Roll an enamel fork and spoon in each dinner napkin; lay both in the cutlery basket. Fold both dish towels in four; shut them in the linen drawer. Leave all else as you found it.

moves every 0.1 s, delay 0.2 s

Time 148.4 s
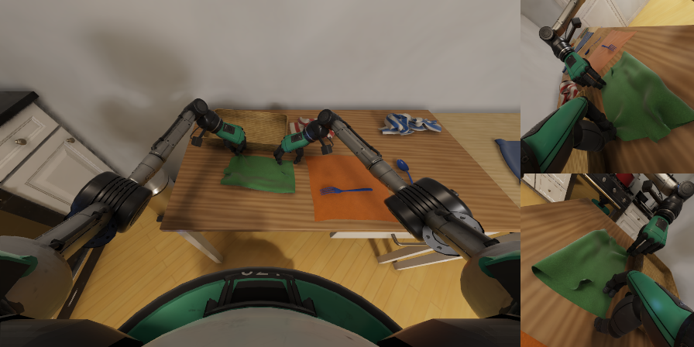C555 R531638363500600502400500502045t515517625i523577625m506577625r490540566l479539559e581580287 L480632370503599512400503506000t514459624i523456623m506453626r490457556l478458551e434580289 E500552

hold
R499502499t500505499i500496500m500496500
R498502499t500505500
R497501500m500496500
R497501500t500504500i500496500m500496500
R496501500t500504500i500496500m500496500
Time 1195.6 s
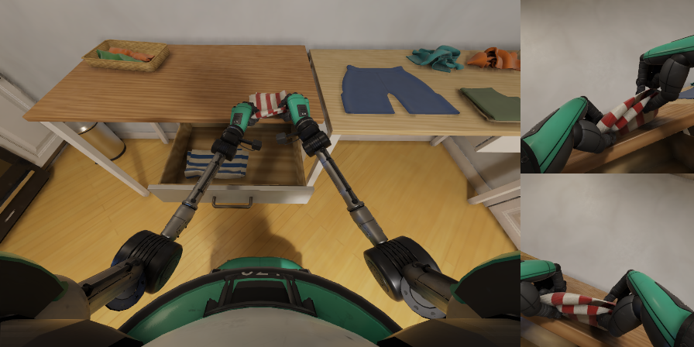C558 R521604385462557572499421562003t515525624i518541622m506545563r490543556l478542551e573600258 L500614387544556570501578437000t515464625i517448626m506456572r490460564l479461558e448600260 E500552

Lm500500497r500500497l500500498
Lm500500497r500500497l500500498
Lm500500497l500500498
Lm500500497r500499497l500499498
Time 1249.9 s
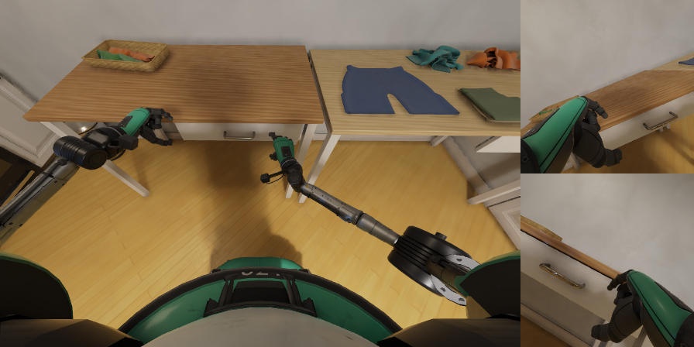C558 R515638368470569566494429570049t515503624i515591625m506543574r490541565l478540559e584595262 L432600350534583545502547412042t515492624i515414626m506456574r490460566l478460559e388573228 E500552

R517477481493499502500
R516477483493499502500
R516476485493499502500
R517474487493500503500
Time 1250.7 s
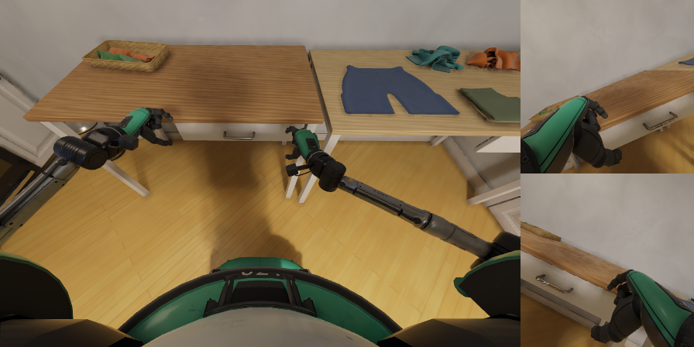C558 R529618354464578552497444583049t515503624i515591625m506543574r490540566l479539560e610581256 L432600351534583545502547412042t515492624i515414626m506456574r490460566l478460559e388573228 E500552

R513479493495500502500
R506490497
hold
hold
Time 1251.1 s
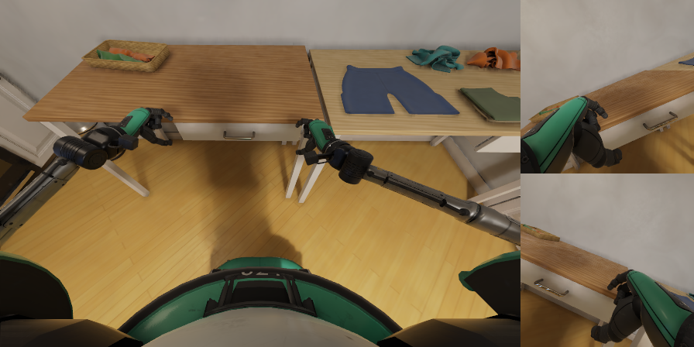C558 R535608351462580546498450587049t515503624i515591625m506543574r490540566l479539560e619569255 L432600350534583545502547412042t515492624i515414626m506456574r490460566l478460559e388573228 E500552

hold
hold
hold
hold
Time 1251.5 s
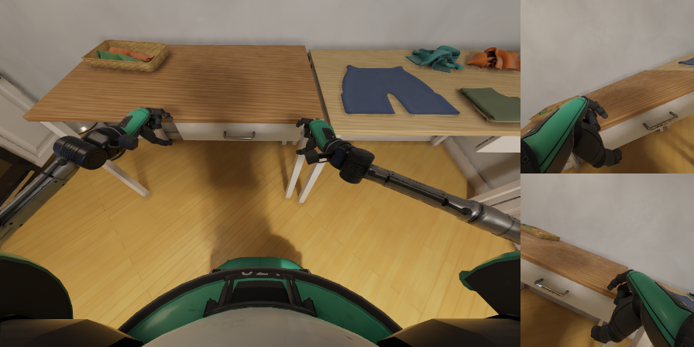C558 R535608351462581546498450587049t515503624i515591625m506543574r490540566l479539560e619568255 L432600350534583545502547412042t515492624i515414626m506456574r490460566l478460559e388573228 E500552

hold
hold
hold
hold
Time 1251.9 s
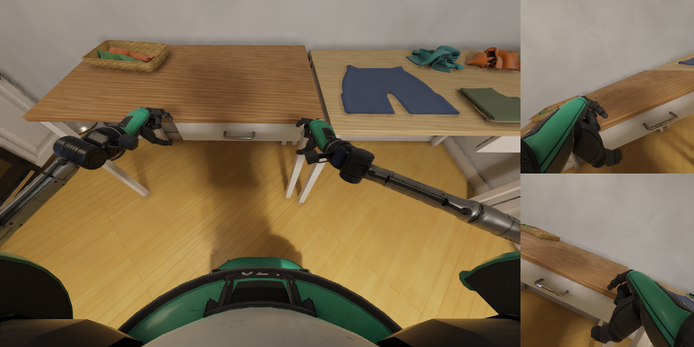C558 R535608351462581546498450587049t515503624i515591625m506543574r490540566l479539560e619568255 L432600350534583545502547412042t515492624i515414626m506456574r490460566l478460559e388573228 E500552

done
